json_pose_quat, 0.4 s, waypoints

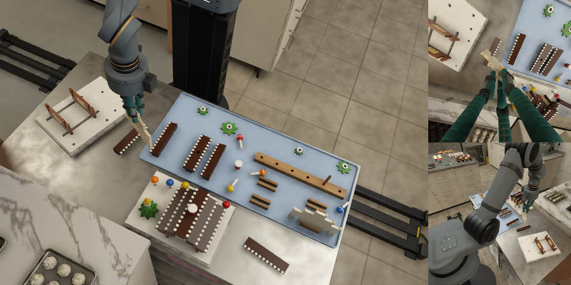R 601 100 189, 0 0 -100, -87 49 0, 15. Base. Camera 1071 474 1008, -50 -15 -85, -40 91 8
{"arm": {"position": [0.601, 0.100, 0.189], "rotation": [0.001, -0.505, 0.863, -0.001], "gripper": 0.015}, "base": [0.000, 0.000, 0.000]}

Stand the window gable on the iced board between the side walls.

{"arm": {"position": [0.593, -0.006, 0.188], "rotation": [-0.001, -0.279, 0.960, 0.001], "gripper": 0.009}}
